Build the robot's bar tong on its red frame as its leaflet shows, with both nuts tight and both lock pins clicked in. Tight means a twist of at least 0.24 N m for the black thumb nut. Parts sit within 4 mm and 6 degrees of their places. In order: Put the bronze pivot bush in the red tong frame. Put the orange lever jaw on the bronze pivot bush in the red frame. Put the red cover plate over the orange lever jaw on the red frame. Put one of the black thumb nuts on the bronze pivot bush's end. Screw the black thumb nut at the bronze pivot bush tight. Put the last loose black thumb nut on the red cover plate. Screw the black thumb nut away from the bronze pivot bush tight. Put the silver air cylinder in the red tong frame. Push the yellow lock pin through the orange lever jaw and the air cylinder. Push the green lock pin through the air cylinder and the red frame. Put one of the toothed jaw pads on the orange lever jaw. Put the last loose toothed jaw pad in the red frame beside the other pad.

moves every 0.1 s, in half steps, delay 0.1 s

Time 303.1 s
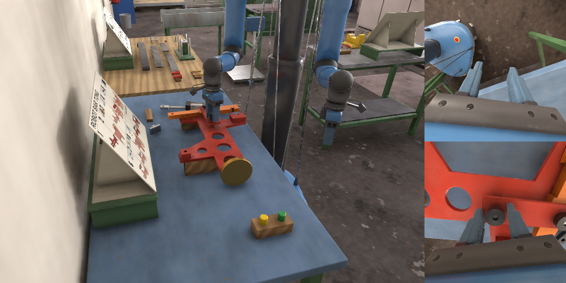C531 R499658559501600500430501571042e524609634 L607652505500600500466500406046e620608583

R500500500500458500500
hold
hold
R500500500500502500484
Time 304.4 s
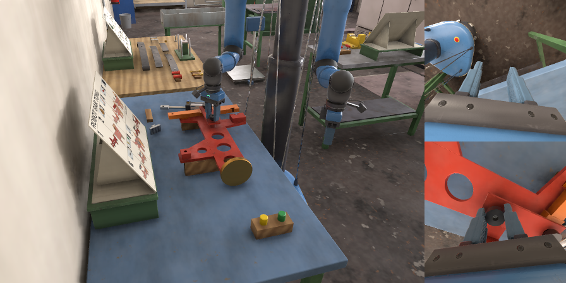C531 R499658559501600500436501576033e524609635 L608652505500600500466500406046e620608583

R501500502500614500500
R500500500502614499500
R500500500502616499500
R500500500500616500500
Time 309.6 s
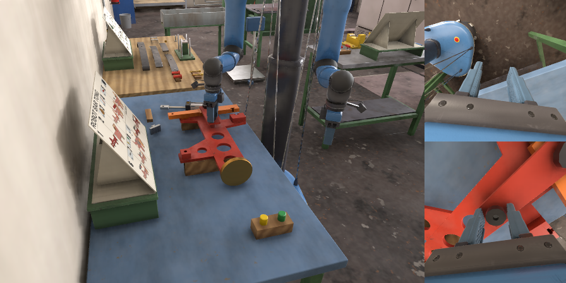C531 R499659559500600500511500599042e524609634 L608652506500600500466500406046e620608583

R498500501500384500500
R500500500500384500500
R500500500498394501500
R500498500498434501500
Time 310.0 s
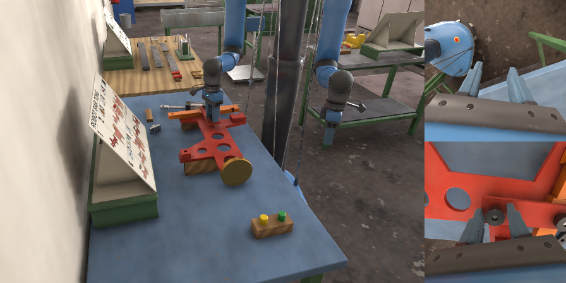C531 R499659559501600500430500572042e524609635 L607652506500600500466500406046e620608583

R500498500500478500500
hold
hold
R500500500500500500484
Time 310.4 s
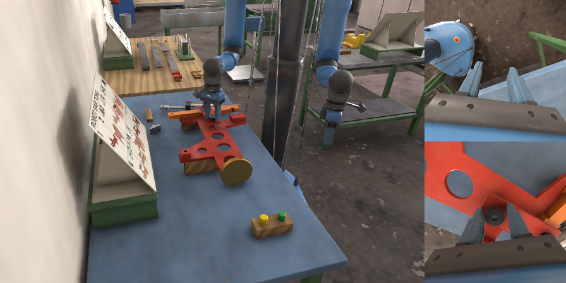C531 R499659559500600500418500557042e524609634 L607652505500600500466500406046e620608583

hold
hold
hold
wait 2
R498500501500528500500
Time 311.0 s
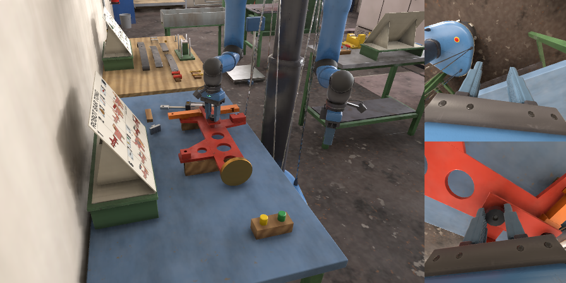C531 R499659559501600500418501557033e524609634 L608652505500600500466500406046e620608583

R499500503500574500500
R499500503500604500490
R501500502502614499500
R501500502502616499500
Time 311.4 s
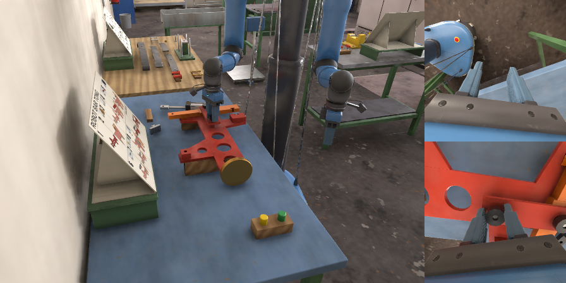C531 R499659559500600499464501593033e524609635 L607652505500600500466500406046e620608583

R500500500500614500500
R500500500500614500500
R500500500500614500500
R500500500500614500500
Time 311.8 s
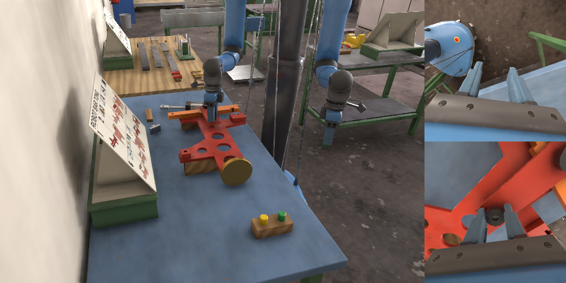C531 R499659559500600499549500587033e524609635 L607652506500600500466500406046e620608583

R501500497502614499500
R501500497502614499500
R501500497500614500500
R499500498500616500500
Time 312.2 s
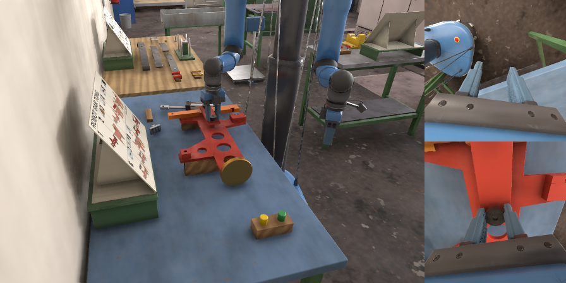C531 R500659559500600500599500517033e524609635 L608652506500600500466500406046e620608583

R498500497500616500500
R498500497500616500500
R498500497500614500500
R496500498500614500500
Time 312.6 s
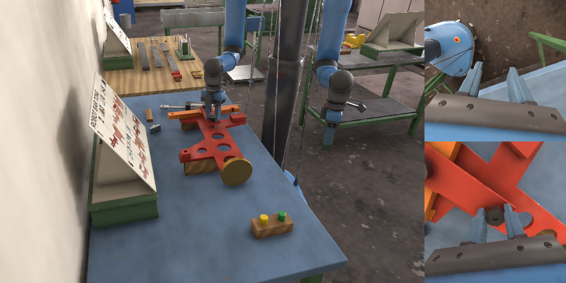C531 R500659559500600500575500434033e524609635 L608652506500600500466500406046e620608583

R496500498500614500500
R496502498498616501500
R496502498498616501500
R494502499500614500500
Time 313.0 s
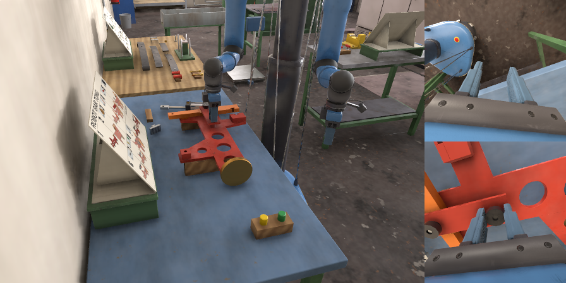C531 R500659559500600500497500400033e524609635 L608652506500600500466500406046e620608583

R496502501500614500500
R496502501500616500500
R496502501500616500500
R497500502501614502500
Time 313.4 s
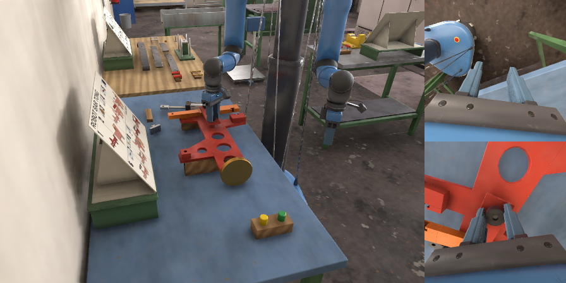C531 R499659559501600500420500439033e524609635 L608652505500600500466500406046e620608583

R497500502503614501500
R497500502502588499514
R498500501500542500509
hold
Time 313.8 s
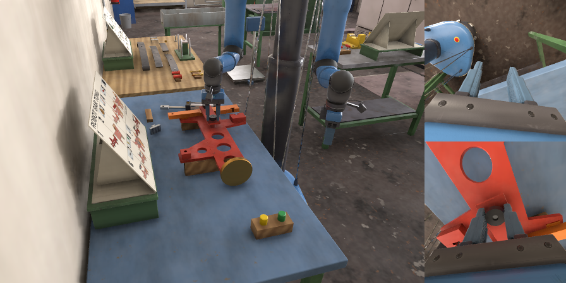C531 R499659559501600500400501507033e524609635 L608652505500600500466500406046e620608583

hold
hold
hold
hold
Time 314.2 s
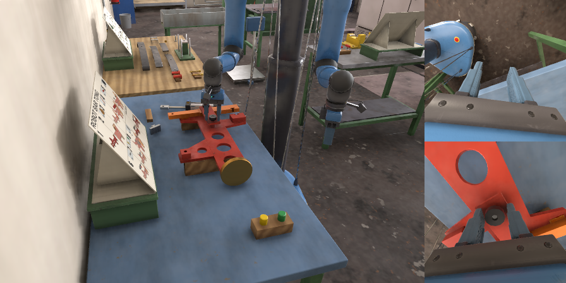C531 R499659559500600500400500509042e524609635 L607652506500600500466500406046e620608583

hold
R501500502500476500500
R499500503500432500500
R498500501500404500500
R500500500500396500500
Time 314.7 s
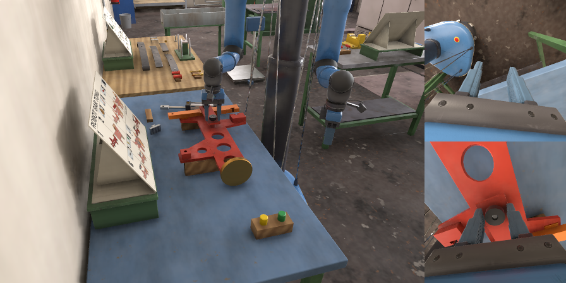C531 R499659559500600500403500474042e524609635 L608652506500600500466500406046e620608583

R500498500500394500500
R500498500500394500500
R500500500498396501500
R500500500500396500500
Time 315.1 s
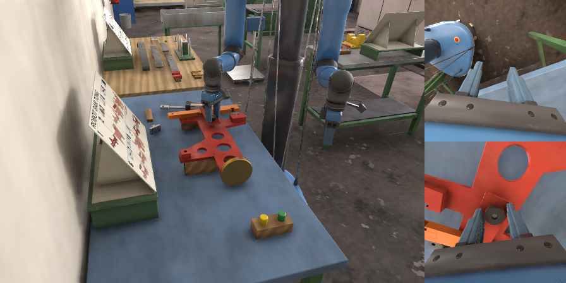C531 R499659559500600500452500412042e524609635 L607652506500600500466500406046e620608583

R500498500500396500500
R500498500500394500500
R500500500500394500500
R500502500500394500500
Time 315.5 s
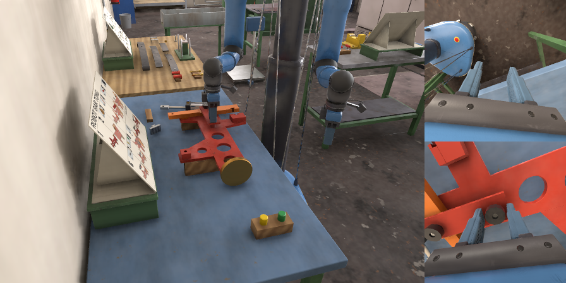C531 R499659559500600500531500405042e524609635 L607652506500600500466500406046e620608583

R500500500500396500500
R500500500500396500500
R500498500498394501500
R500498500498394501500
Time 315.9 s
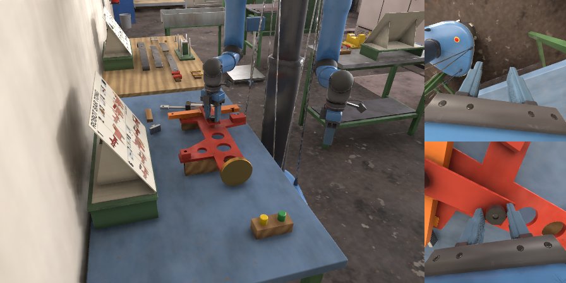C531 R499659559500600500590500457042e524609635 L608652506500600500466500406046e620608583

R500500500500396500500
R500500500500396500500
R500498500500420500500
R500498500500462500500
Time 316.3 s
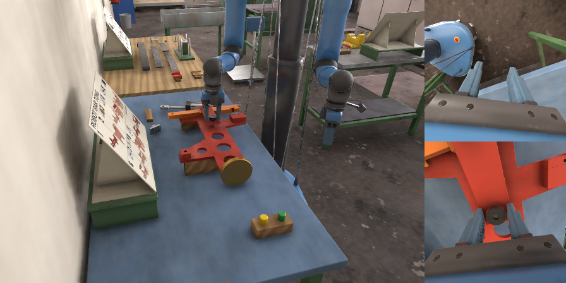C531 R499659559500600499594500534042e524609635 L607652506500600500466500406046e620608583

hold
hold
R500500500500500500480
hold
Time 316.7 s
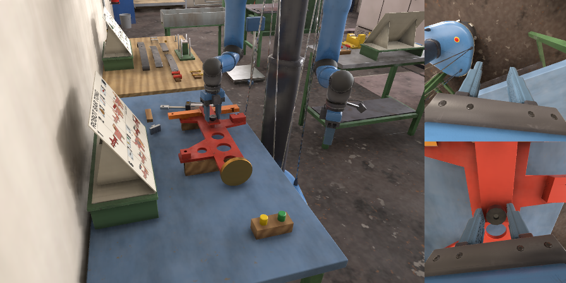C531 R499659559501600499590500543042e524609634 L608652506500600500466500406046e620608583

hold
hold
hold
hold
R497500499501508502500
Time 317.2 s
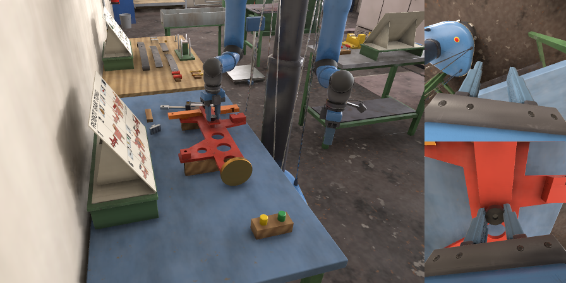C531 R500659559501600500590499543031e524609634 L608652506500600500466500406046e620608583

R497500499501542502500
R498500501500578500500
R500500500500592500500
R500500500500596500500
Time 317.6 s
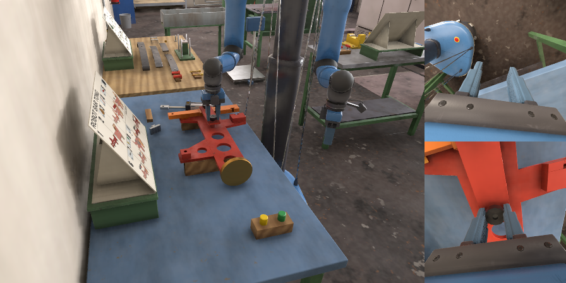C531 R500659559501600500600499504031e524609635 L608652506500600500466500406046e620608583

R500500500500596500500
R500500500500594500500
R500500500500594500500
R500500500500596500500
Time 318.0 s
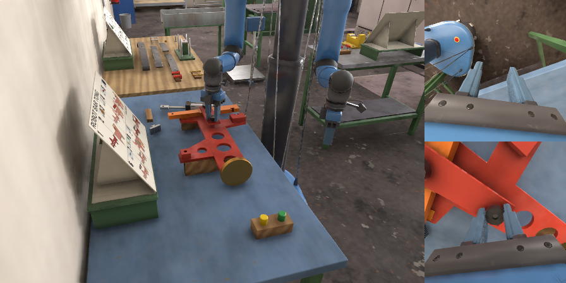C531 R500659559500600499577499436031e524609635 L607652506500600500466500406046e620608583

R500500500502596499500
R500500500502592499500
R498502501502578499500
R497502499500564500500
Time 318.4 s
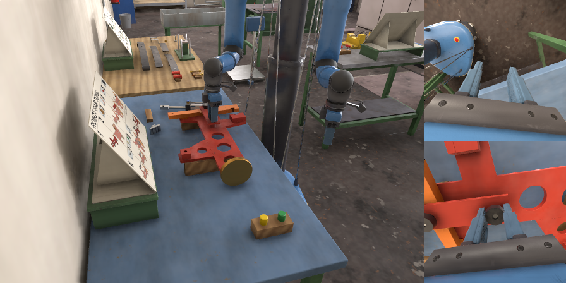C531 R499659559500600500516500401031e524609635 L608652506500600500466500406046e620608583

R497502499500560500500
R498502501502558499500
R499502498502558499500
R499502498502558499500
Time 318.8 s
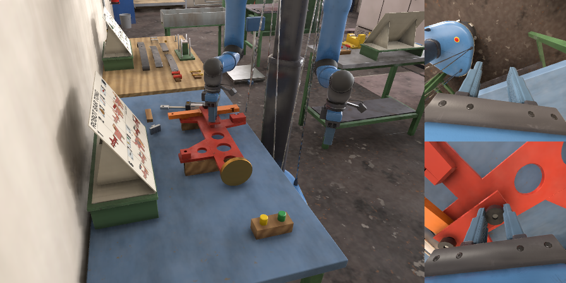C531 R499659559500600500471500404031e524609635 L608652506500600500466500406046e620608583

R499502498500558500500
R500502500500556500500
R499500498500490500500
hold
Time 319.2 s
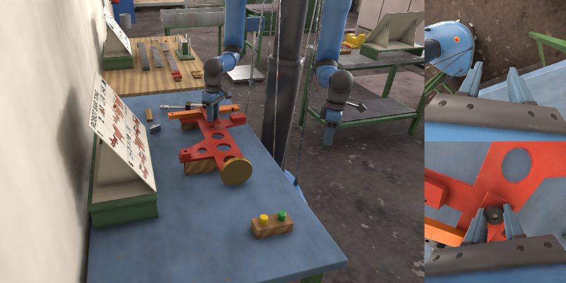C531 R499659559500600500440500420031e524609635 L608652506500600500466500406046e620608583

hold
hold
hold
R499500498500502500500
R498500497500506500500
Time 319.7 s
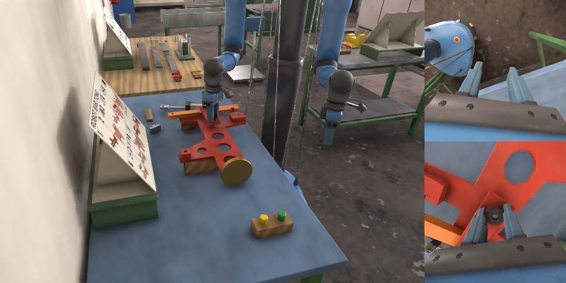C531 R499659559500600500449500414031e524609635 L608652506500600500466500406046e620608583

hold
hold
R498500497500504500515
hold
hold
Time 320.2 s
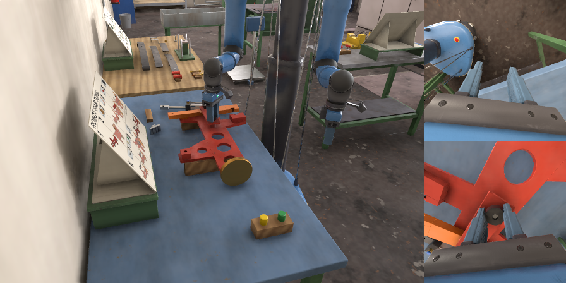C531 R499659559500600500447500415031e524609634 L608652506500600500466500406046e620608583

hold
hold
hold
hold
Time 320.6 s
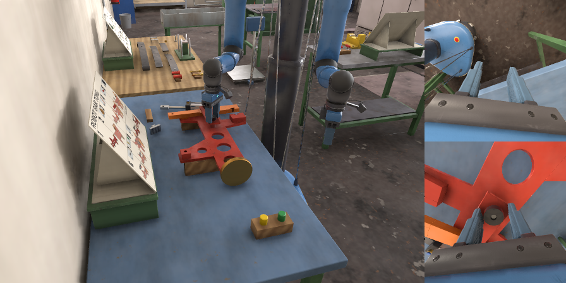C531 R499659558500600500446500416046e524609634 L607652505500600500466500406046e620608583

R501498502
hold
hold
hold
R500484500
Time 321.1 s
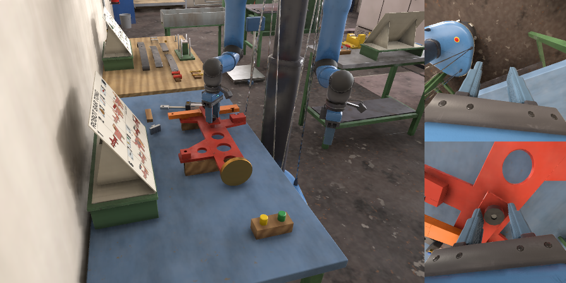C531 R499659558500600500446500416046e524609634 L608652506500600500466500406046e620608583

R499468503
R498466516500492500500
R499474530500484500532
R498484550501472502500
